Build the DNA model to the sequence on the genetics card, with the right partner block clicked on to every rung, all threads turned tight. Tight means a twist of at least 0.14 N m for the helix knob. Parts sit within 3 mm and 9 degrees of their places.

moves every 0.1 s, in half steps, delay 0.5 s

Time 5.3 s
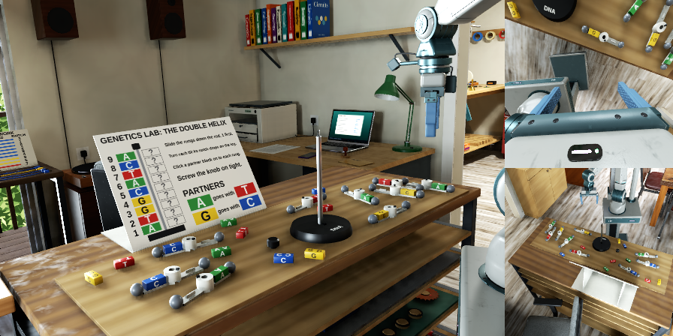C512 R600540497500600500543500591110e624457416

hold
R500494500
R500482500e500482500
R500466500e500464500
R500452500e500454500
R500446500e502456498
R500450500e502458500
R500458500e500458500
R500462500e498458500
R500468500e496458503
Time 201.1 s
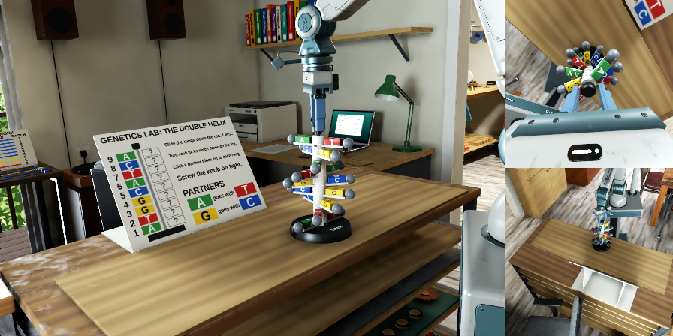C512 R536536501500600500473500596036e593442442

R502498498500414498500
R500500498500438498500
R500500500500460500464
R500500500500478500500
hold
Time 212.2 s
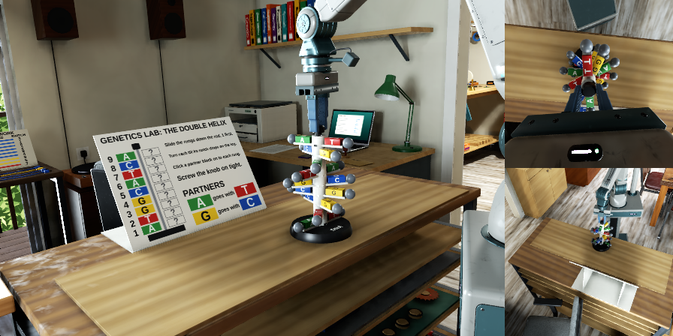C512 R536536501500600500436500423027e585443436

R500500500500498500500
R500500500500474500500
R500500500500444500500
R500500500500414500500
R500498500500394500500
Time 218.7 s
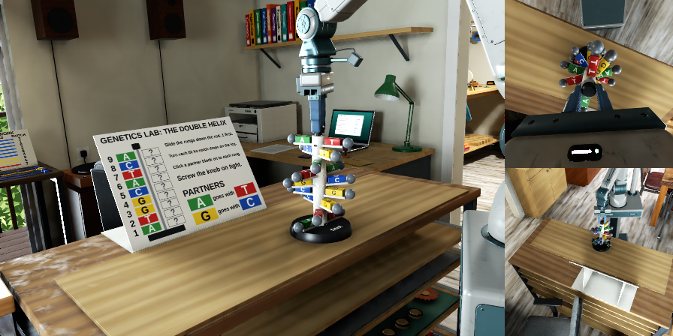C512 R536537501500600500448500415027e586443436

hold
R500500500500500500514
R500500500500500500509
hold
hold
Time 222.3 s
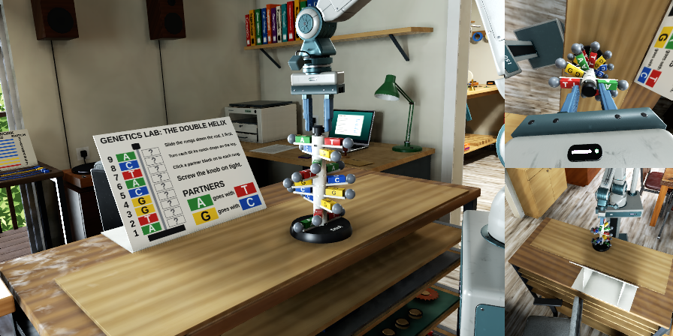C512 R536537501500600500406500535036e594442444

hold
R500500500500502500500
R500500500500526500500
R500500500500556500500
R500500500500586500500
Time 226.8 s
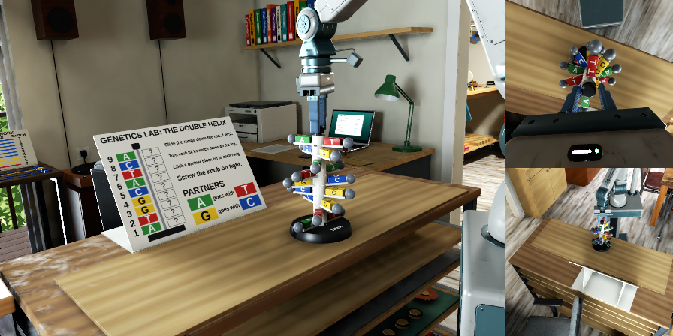C512 R536537501500600500472500404036e586443437

R500500500502398500500
R500500500500410498500
R498500500500424498500
R498500500500444500500
R502498500500464500464
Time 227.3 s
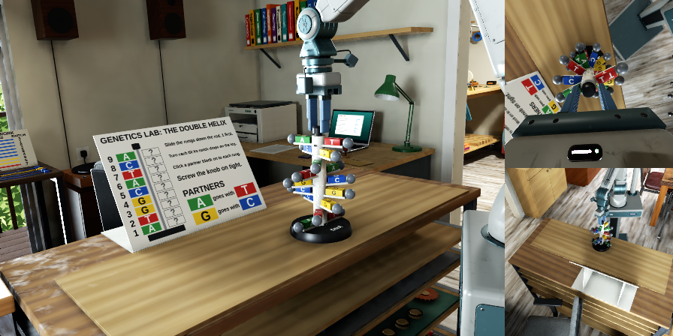C512 R536537501500600500561500421036e589443438

R502498500500482500500
hold
hold
hold
R500500500500522500500
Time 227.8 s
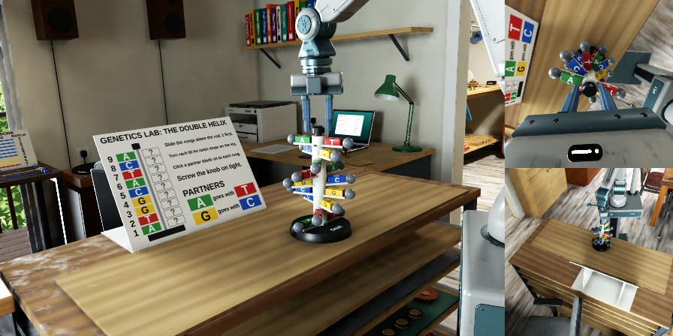C512 R536537501500600500598500478036e590443439

R500500500500550500500
R500500500500574500500
R500500500500592500500
R500500500500602500500
R500500500500604502500
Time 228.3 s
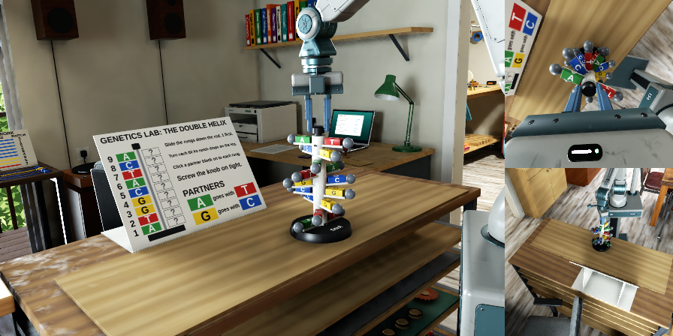C512 R536537501500600500597500477027e590443439

R500500500500602502500
R500500500500602502500
R502500500500604500500
R502500500498602500500
R502500500498590500500
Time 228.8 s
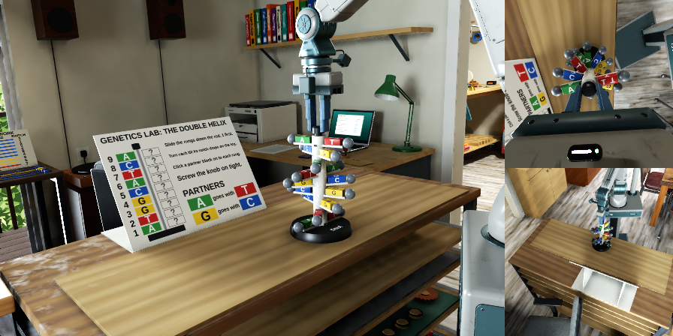C512 R536537501500600500550500413027e588443438

R500500500500576500500
R500500500500556500500
R500500500500538500500
R500500498500520500500
hold
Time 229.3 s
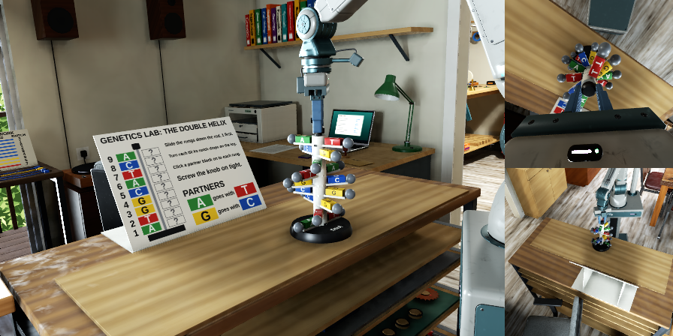C512 R536537501500600500463500407027e586443436

hold
R502500500500500500514
R502500500500500500509
R500500500
hold
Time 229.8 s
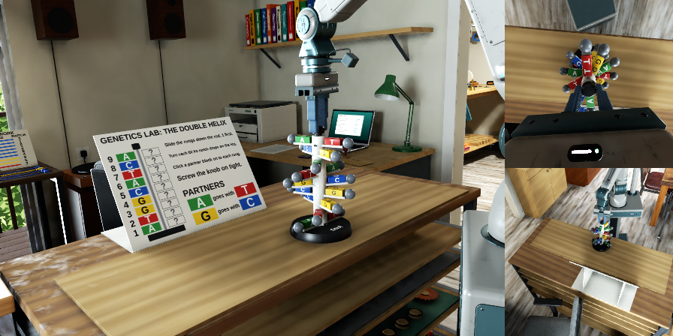C512 R536537501500600500436500423027e585443436

R500500500500498500500
R500500500500478500500
R500500500500450500500
R500500500500424500500
R500500500500408500500
R500500500500400500500
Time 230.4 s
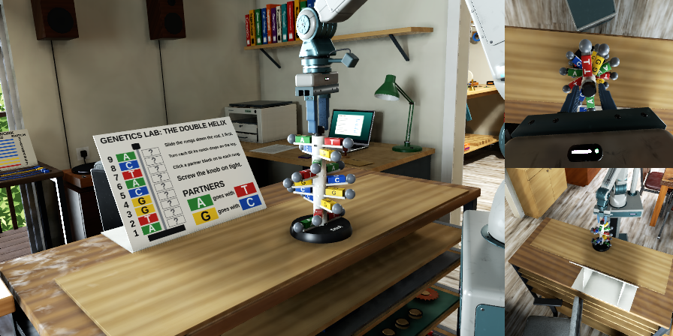C512 R536537501500600500436500423036e585443436

R500498500500396500500
R500498500500396500500
R502500500500396500500
R500500500500398500500
R500500500502398500500
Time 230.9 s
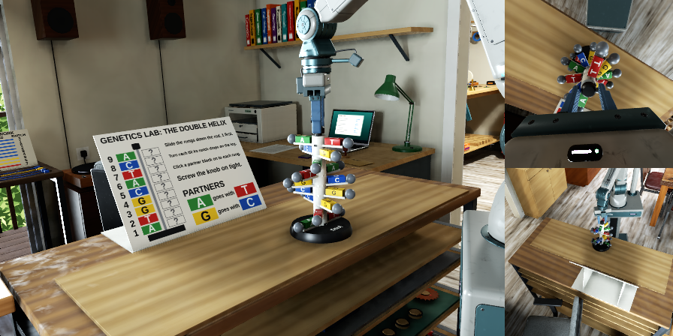C512 R536537501500600500490500400036e587443437

R500500500502408500500
R500500500500424498500
R500500500500444498500
R500500502500464500464
R500500500500482500500
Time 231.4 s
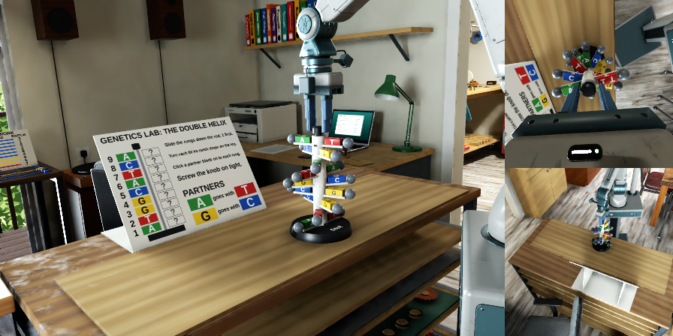C512 R536537501500600500575500434036e589443439

R500500500500494500500
hold
R500500500500502500500
R500500500500522500500
R500500500500550500500
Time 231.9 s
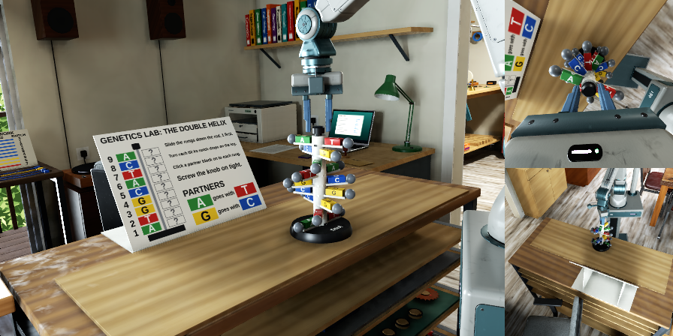C512 R536537501500600500598500482027e590443440

R500500500500576500500
R500500500500592502500
R500500500500600502500
R500500500498602502500
R500500500498604502500
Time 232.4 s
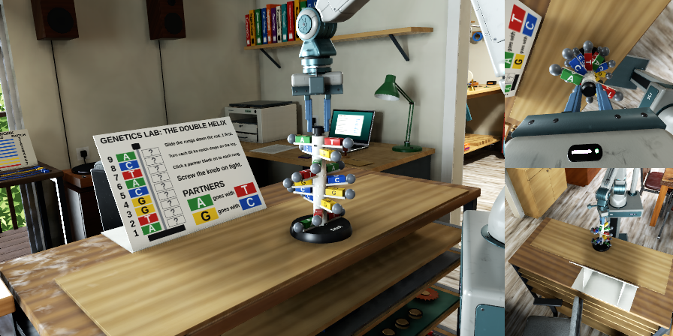C512 R536537501500600500596500473027e589443439

R500500500500604500500
R500500500500604500500
R500500500500602500500
R500500500500592500500
R500500500500578500500
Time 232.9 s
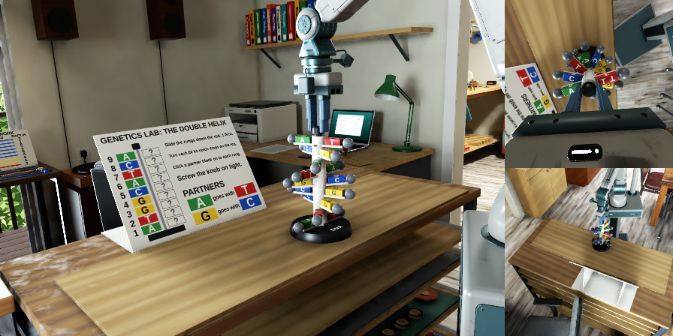C512 R536537501500600500543500410027e588443438

R500500500500558500500
R500500500500540500500
R500500500500522500500
hold
hold
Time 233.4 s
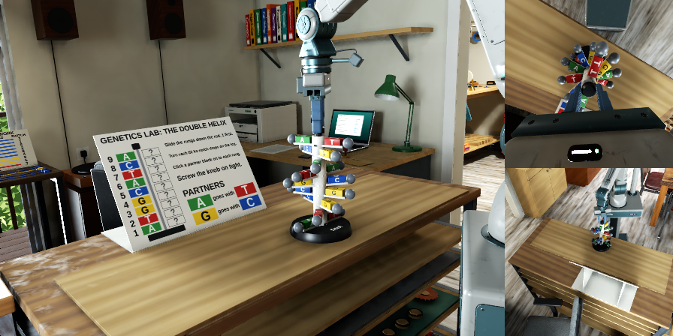C512 R536537501500600500457500409027e585443436

R502500498500500500515
R502500498500500500509
R500500500
R500500502500482500500
R500500500500460500500
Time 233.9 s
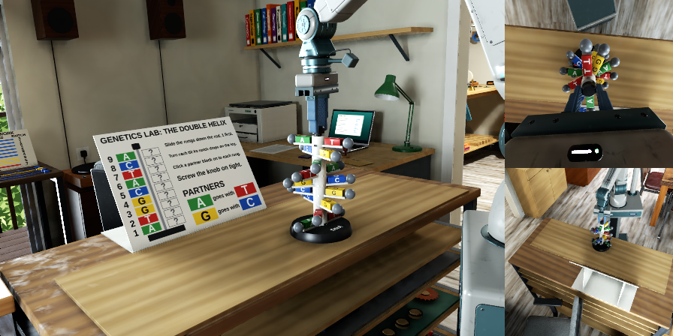C512 R536537501500600500437500423027e585443436

R500500500500440500500
R500498500500426500500
R500498500500428500500
R500500500500438500500
R500500500500454500500
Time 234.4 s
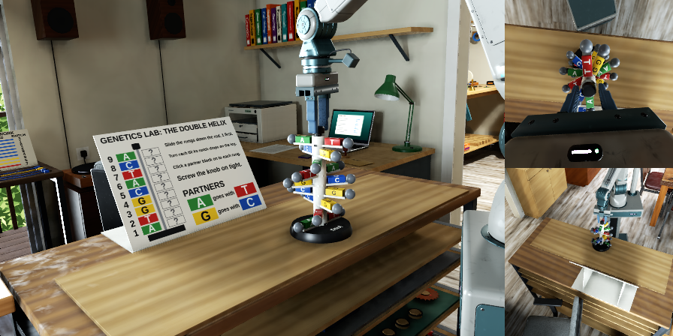C512 R536537501500600500444500417036e585443436

R500500500500470500464
R500500500500486500500
R500500500500496500500
hold
hold
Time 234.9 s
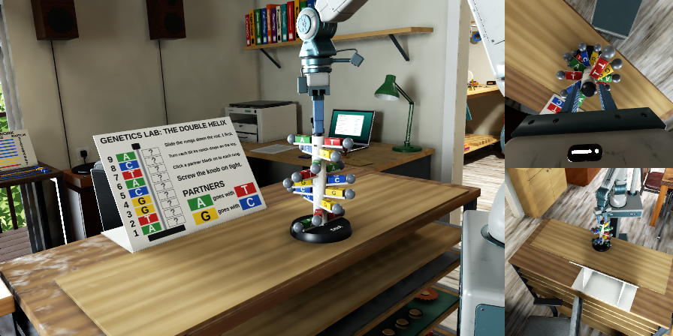C512 R536537501500600500500500400036e587443437

R500500500500518500500
R500500500500540500500
R500500500500562500500
R500500500500576500500
R500500500500574500500
R500500500500562500500
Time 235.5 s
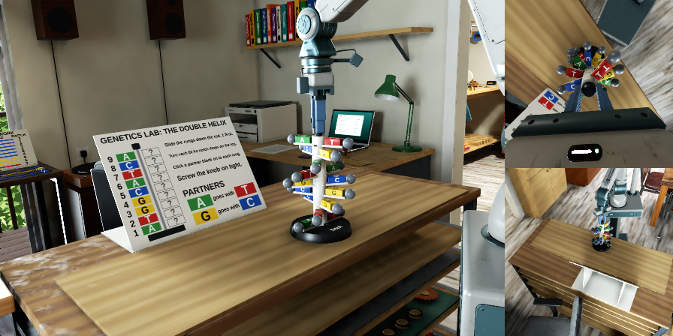C512 R536537501500600500508500400027e587443437

R500500500500546500500
R500500500500532500500
R500500500500518500500
hold
hold
